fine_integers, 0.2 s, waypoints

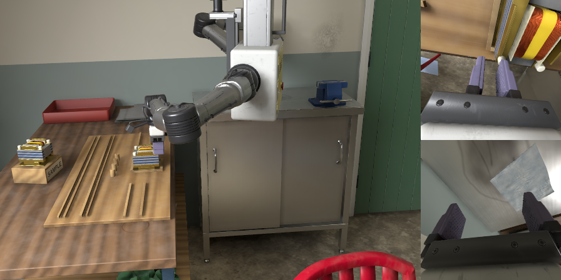R 48 -622 283, 0 0 -100, 0 100 0, 94. L 332 316 97, 0 0 -100, 29 -96 0, 21. Base. Camera -195 1794 703, 20 -92 -35, -98 -21 -2
4818,-62232,28259,-3,-31416,-4,9400,33159,31584,9671,-31072,-4621,-47,2133,0,0,0

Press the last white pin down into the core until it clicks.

4807,-62263,28270,0,-31416,0,9400,33163,31584,10171,-31068,-4602,1,2150,10,-2,0
